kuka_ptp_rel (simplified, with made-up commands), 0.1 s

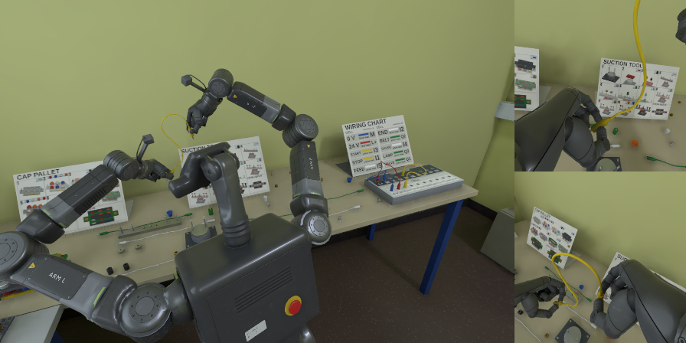R joints 148 29 -84 76 -74 84 -116, 527 -58 1216, -1 43 -90, 100 0 -1, 2, tips 18 34 107, 18 56 108, 7 45 63, -10 43 56, -22 42 51. L joints 127 45 -82 108 90 -58 88, 528 36 1077, 0 -70 -72, -100 0 0, 1, tips 18 -34 106, 19 -57 107, 7 -45 62, -10 -43 56, -22 -42 51. Torso joints 140. Base. Camera -341 179 1496, 77 -44 -46, -53 -85 -6

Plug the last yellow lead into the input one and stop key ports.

R: PTP_REL {A1 1.68, A2 -3.76, A3 -0.16, A4 -6.42, A5 -0.01, A6 3.26, A7 -3.46}
R: GRIP(0.6)
L: PTP_REL {A1 -1.48, A2 -0.42, A3 -0.93, A4 1.53, A5 -3.49, A6 1.85, A7 3.07}
L: GRIP(0.0)
